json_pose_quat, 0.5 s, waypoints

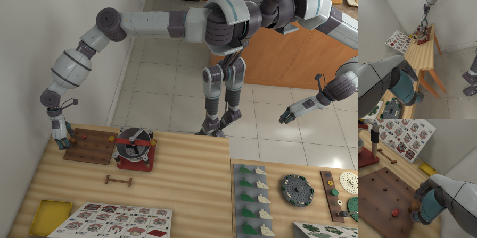R -4 -1007 65, 1 1 -100, 92 -39 1, 40, tips 21 28 153, 34 88 155, 9 88 154. L 414 23 225, -2 -2 -100, 2 100 -2, 23, tips 21 -28 153, 22 -88 154, 9 -54 93. Base. Camera 646 -708 1113, -44 23 -87, 42 91 3
{"right": {"position": [-0.004, -1.007, 0.065], "rotation": [0.000, 0.833, 0.554, 0.006], "gripper": 0.040, "thumb": [0.021, 0.028, 0.153], "index": [0.034, 0.088, 0.155], "middle": [0.009, 0.088, 0.154]}, "left": {"position": [0.414, 0.023, 0.225], "rotation": [0.012, -0.010, -1.000, 0.009], "gripper": 0.023, "thumb": [0.021, -0.028, 0.153], "index": [0.022, -0.088, 0.154], "middle": [0.009, -0.054, 0.093]}, "base": [0.000, 0.000, 0.000]}

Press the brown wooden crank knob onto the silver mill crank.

{"right": {"position": [-0.005, -1.007, 0.053], "rotation": [-0.002, 0.833, 0.553, 0.003], "middle": [0.009, 0.089, 0.154]}, "left": {"index": [0.022, -0.089, 0.154]}}
